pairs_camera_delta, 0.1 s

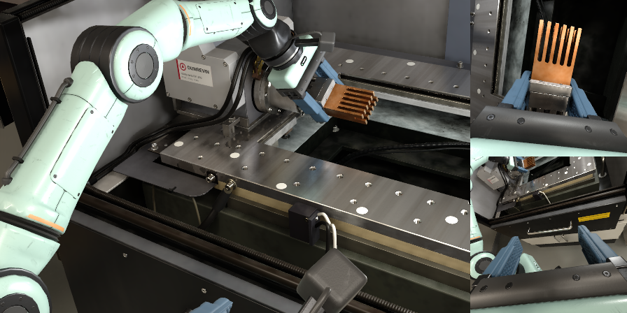R 33 140 463, 24 2 97, 90 38 -23, 94. L 164 -100 1151, 62 55 55, -46 83 -32, 58. Camera 1546, -10 -84 -53

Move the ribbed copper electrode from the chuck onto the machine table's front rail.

R: position x=+1 y=+0 z=-1 rotation rx=+0.0 ry=+0.0 rz=+0.0 | L: position x=+45 y=+10 z=-32 rotation rx=-0.2 ry=+0.3 rz=-0.1 grip=-10
